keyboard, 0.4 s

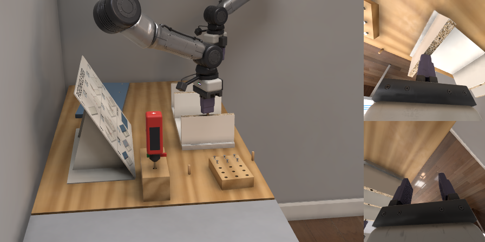R 127 539 2120, -1 100 0, 62 0 78, 60. L 74 567 1593, 1 100 0, -45 0 90, 0. Base. Camera 1477, 0 36 93, 100 1 0

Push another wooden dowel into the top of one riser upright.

L> d3 r12
